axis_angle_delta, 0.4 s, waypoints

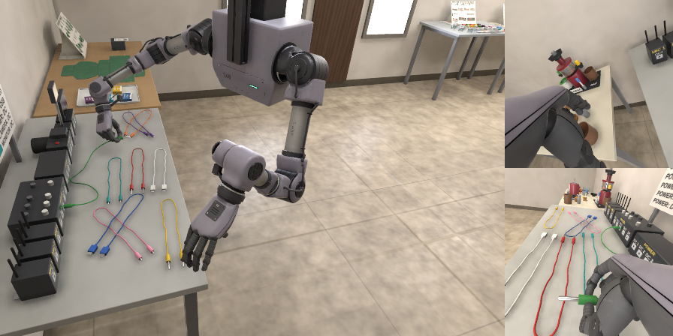R 272 -547 73, -33 26 -91, 78 61 -11, 2, tips 15 33 108, 22 55 109, 5 45 63, -12 43 56, -28 40 51. L 521 321 262, 0 0 -100, -100 0 0, 96, tips 15 12 123, 26 -106 124, 5 -106 125, -16 -106 122, -40 -102 103. Base. Camera 900 760 897, -63 -53 -57, -67 74 6

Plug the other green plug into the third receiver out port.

right position: 2.6 1.4 0.4; rotation: -0.25 0.58 -0.77 14.4; gripper: 0.0; thumb: 0.3 0.8 -0.3; index: -0.1 -0.8 -0.5; middle: 0.0 0.0 0.1; ring: 0.0 0.0 0.1; little: 0.0 0.0 0.0
left position: 0.0 0.0 0.0; thumb: 0.0 0.0 0.0; index: 0.0 0.0 0.0; middle: 0.0 0.0 0.0; little: 0.0 0.0 0.0
base: 0.0 0.0 0.0
